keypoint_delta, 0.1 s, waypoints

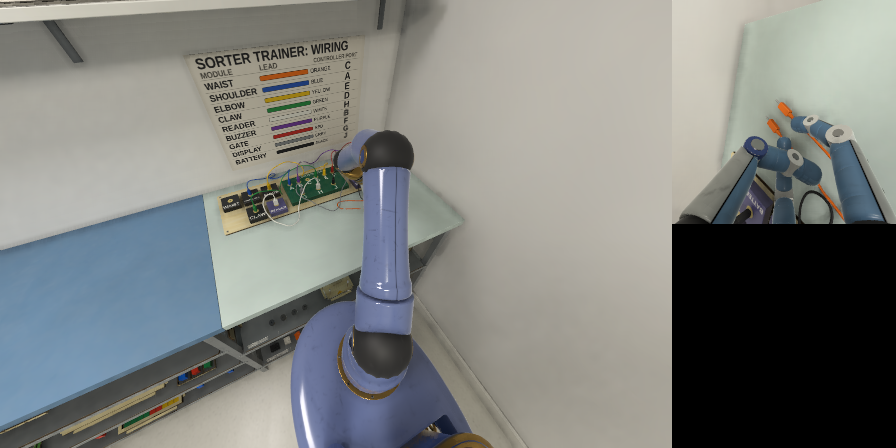R 206 598 626, 71 70 5, -70 71 -5, 26, tips 0 28 102, 15 9 147, -15 9 147. Base. Camera 654, 0 77 64, 100 0 0

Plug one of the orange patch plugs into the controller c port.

R525514502496504500502497501t500500499i500500499m500499500 B500500500
